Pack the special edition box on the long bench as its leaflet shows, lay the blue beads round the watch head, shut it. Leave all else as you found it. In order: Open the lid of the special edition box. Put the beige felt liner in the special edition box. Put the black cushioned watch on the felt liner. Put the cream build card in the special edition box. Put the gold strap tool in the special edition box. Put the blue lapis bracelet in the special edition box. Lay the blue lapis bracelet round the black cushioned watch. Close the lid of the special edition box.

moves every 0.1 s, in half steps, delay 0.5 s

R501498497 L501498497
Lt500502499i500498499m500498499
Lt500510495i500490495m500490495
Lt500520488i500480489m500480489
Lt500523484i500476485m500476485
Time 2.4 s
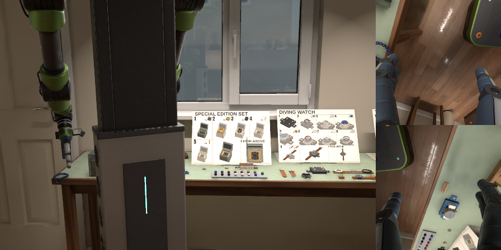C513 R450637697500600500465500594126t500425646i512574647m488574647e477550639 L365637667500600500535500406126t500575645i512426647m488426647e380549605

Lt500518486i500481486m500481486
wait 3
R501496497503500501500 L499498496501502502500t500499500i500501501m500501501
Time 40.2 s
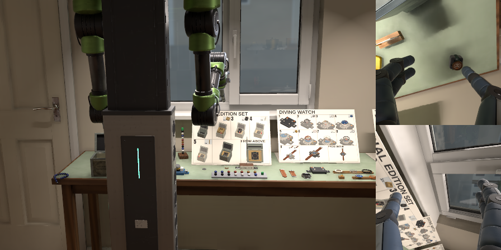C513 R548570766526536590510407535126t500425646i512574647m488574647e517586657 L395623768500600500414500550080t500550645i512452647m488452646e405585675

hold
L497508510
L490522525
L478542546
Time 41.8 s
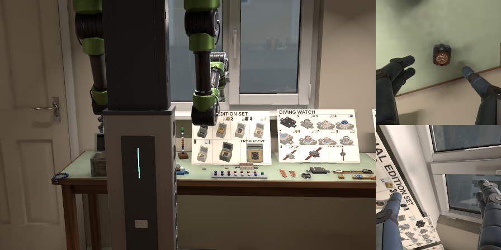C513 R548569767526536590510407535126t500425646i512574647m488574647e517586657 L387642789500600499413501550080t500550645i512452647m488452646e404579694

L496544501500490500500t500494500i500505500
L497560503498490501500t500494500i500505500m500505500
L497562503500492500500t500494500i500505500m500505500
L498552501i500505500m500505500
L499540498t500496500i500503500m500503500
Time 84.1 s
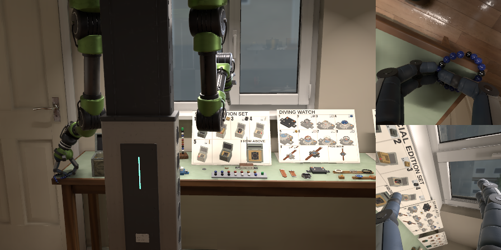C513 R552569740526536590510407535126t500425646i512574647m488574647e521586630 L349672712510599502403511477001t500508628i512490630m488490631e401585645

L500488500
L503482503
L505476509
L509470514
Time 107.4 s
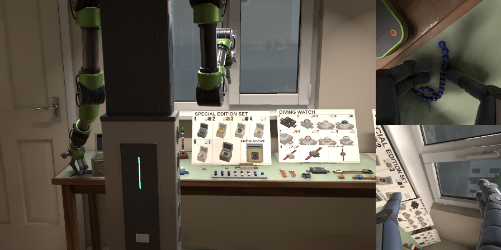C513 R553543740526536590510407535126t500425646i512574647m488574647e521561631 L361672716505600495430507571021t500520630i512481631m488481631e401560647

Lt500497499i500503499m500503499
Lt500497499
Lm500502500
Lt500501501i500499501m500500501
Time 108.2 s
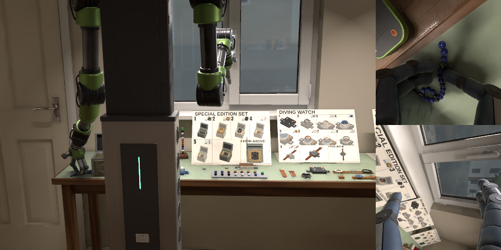C513 R553543740526536590510407535126t500425646i512574647m488574647e521561632 L362672716505600495430507571013t500515628i512485629m488485630e401560646

Lt500501500
L499500498
hold
L499500498
Lt500501501
hold
Lt500497501i500504500m500504500
Lt500496500i500505500m500505500
Lt500495500m500505500
Lt500495500i500505500m500505500
Lt500495500i500505500m500505500
L501500497t500500499i500501500m500501499
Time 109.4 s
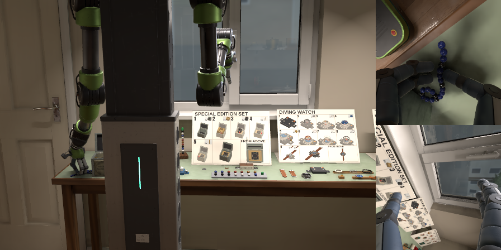C513 R553543740526536590510407535126t500425646i512574647m488574647e521561632 L362672716505600495430507571013t500515629i512485630m488485631e401560647

Lt500499498i500501498m500502498
Lt500497498i500501498m500503498
Lm500502499
hold
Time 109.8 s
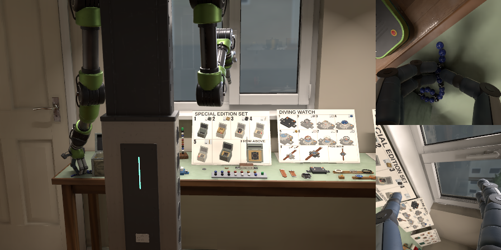C513 R553543740526536590510407535126t500425646i512574647m488574647e521561632 L362672716505600495430507571003t500510629i512490631m488490631e401560647

Li500502499m500503499
hold
Lt500498499
Lt500499500m500502499
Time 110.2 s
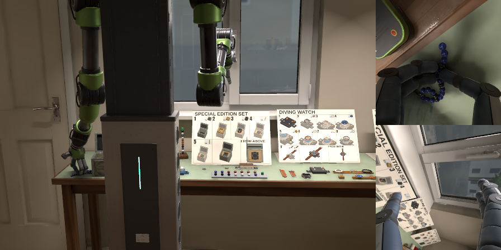C513 R553543740526536590510407535126t500425646i512574647m488574647e521561632 L362672716505600495430507571002t500510629i512491630m488491631e401560647

hold
Li500501499
hold
L499496498
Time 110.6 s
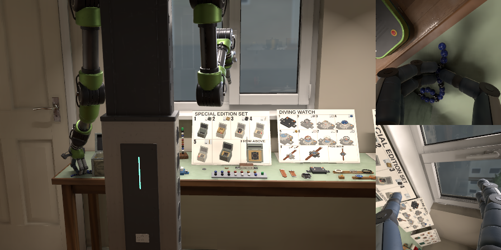C513 R553543740526536590510407535126t500425646i512574647m488574647e521561632 L362672716505600495430507571002t500510629i512490630m488491631e401560647

L499494498
L499488498
L501482497
L499472498
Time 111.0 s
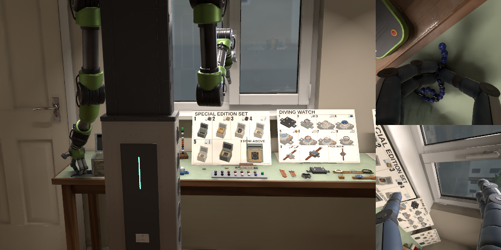C513 R553543740526536590510407535126t500425646i512574647m488574647e521561632 L362672716505600495430507571002t500510629i512490630m488491631e401560647

L499462498
L496450499
L496438499
L494428502
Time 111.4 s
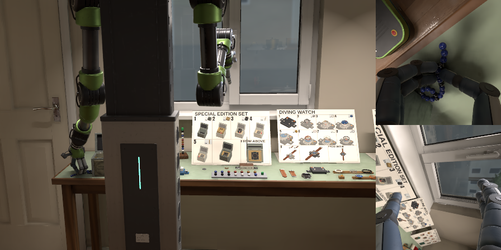C513 R552543740526536590510407535126t500425646i512574647m488574647e521561632 L362671716505600495430507571002t500510629i512490630m488491631e401560646

L495418504
L493410505
L494406502
L494406502t500498498
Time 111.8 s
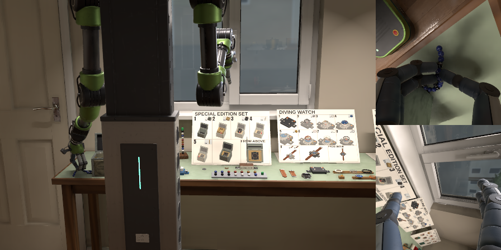C513 R553543740526536590510407535126t500425646i512574647m488574647e521561632 L361665716505600495430507571002t500510629i512490630m488491631e403561642

L494410502m500503498
L493414505t500497498i500502499
L493422505
L494434502t500499500i500502500
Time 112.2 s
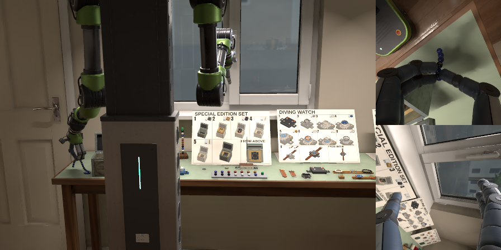C513 R553543740526536590510407535126t500425646i512574647m488574647e521561632 L360651717505600495430507571002t500510629i512490630m488491631e406561636

L496446501
L498458501
L498472501
L499484498
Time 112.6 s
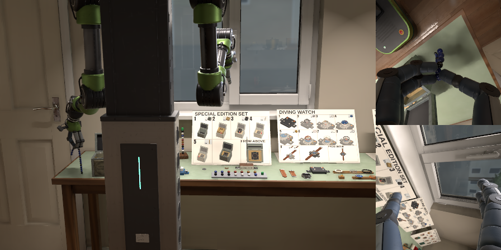C513 R553543740526536590510407535126t500425646i512574647m488574647e521561632 L359636717505600495430507571002t500510628i512490630m488491631e408561632

hold
hold
hold
hold
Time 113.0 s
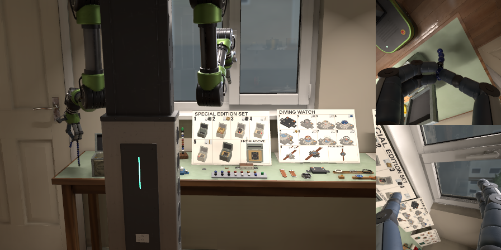C513 R553543740526536590510407535126t500425646i512574647m488574647e521561632 L359628718505600495430507571002t500510629i512491631m488491631e408561632

hold
L501498497
hold
hold
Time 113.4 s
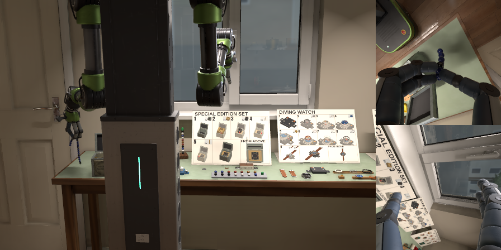C513 R553543740526536590510407535126t500425646i512574647m488574647e521561632 L358626718505600495430507571002t500510629i512491631m488491631e408561632

hold
hold
hold
hold
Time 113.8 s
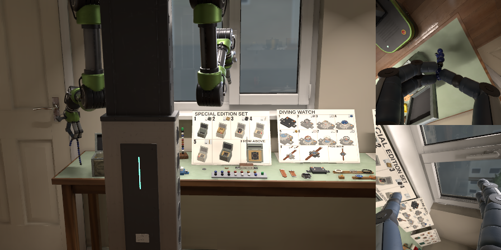C513 R553543740526536590510407535126t500425646i512574647m488574647e521561632 L359626718505600495430507571002t500510629i512491631m488491631e408561632

hold
hold
hold
hold
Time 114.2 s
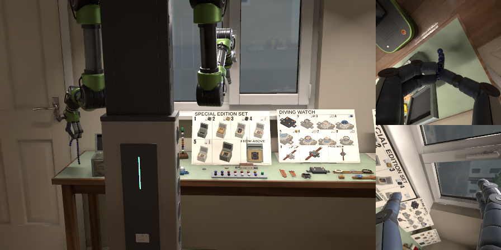C513 R553543740526536590510407535126t500425646i512574647m488574647e521561632 L359626718505600495430507571002t500510629i512491631m488491631e408561632

hold
hold
hold
hold
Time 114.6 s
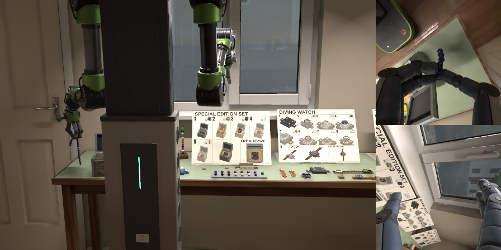C513 R553543740526536590510407535126t500425646i512574647m488574647e521561632 L359626718505600495430507571002t500510629i512491631m488491631e408561632

hold
L501498497500494500500
L499498498498488501500
L499498498497478499500
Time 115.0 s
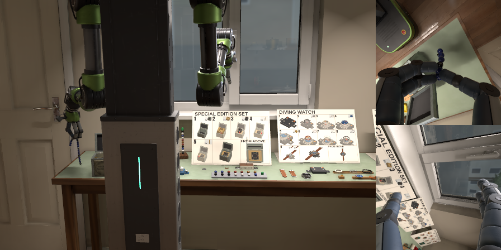C513 R553543740526536590510407535126t500425646i512574647m488574647e521561632 L359626718505600495430507571002t500510629i512491631m488491631e408561632

L499496498496468499500
L500496500495456498500
L500494500493446498500
L501494502493436498500
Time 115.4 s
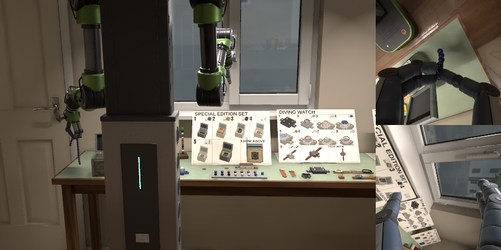C513 R553543740526536590510407535126t500425646i512574647m488574647e521561632 L359626718505600495428507569002t500510629i512491631m488491631e408561632

L502496499490430497500
L502496499492426496500
L504496499492426494500
L504494501492426494500
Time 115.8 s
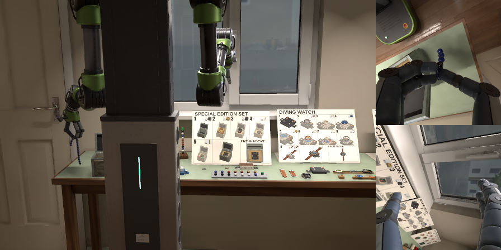C513 R553543740526536590510407535126t500425646i512574647m488574647e521561632 L359626718507600493416510554002t500510629i512491631m488491631e407561634

L504496501493426492500
L505494502493424492500
L506494500495424491500i500502498
L508494499495426491500
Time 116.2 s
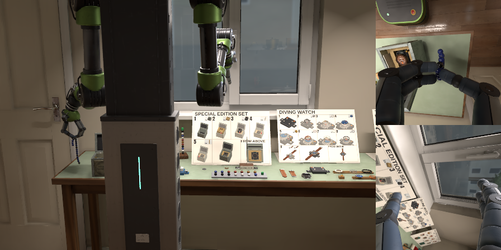C513 R553543740526536590510407535126t500425646i512574647m488574647e521561632 L359626718512599493402513517002t500510629i512491631m488491631e405561639

L508494499497426491500
L510496499499426492500
L511496500501426491500
L511496500506426492500
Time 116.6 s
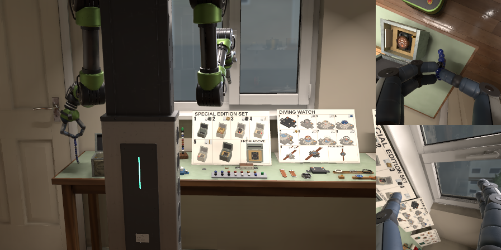C513 R553543740526536590510407535126t500425646i512574647m488574647e521561631 L360625718518598495404517479002t500510629i512491631m488491631e402560646

L513496500510428492500
L512494498514428493500
L514494497517428494500
L514490497519428493500
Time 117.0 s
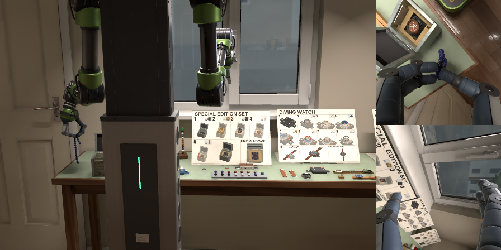C513 R552543740526536590510407535126t500425646i512574647m488574647e521561631 L362624719524597504426521436002t500510629i512491630m488491631e399559650

L516488497521428493500
L518484498521428493500
L523480498518428491500
L527474499517428488500
